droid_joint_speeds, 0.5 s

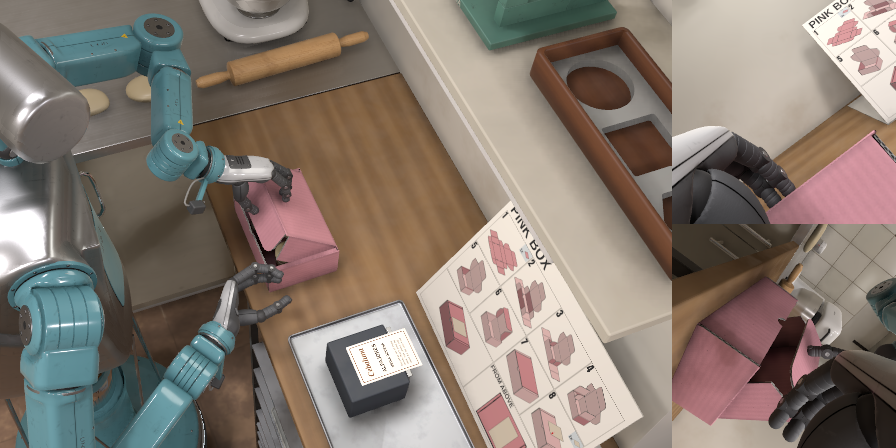R joints -22 39 -15 135 -138 6 82, 393 -164 1027, 100 1 -10, 0 100 10, 29, tips 15 25 124, 22 69 125, 4 69 125. L joints 77 20 -89 127 19 -99 99, 434 1 1058, 28 -14 -95, -96 0 -29, 46, tips 15 -16 125, 21 -77 126, 4 -77 125. Torso joints 380. Base. Camera 133 -862 2353, 26 50 -83, 92 -38 6

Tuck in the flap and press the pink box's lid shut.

[0.00, 0.00, 0.00, 0.00, 0.00, 0.00, 0.00, 0.69, 0.000, 0.000, 0.000, 0.000, 0.000, 0.000, 0.000, 0.000, 0.000, -0.01, 0.00, -0.01, -0.02, -0.02, 0.03, 0.00, 0.52, 0.000, 0.001, -0.002, 0.000, 0.000, 0.000, 0.000, 0.000, 0.000, 0.000, 0.000, 0.000, 0.000]
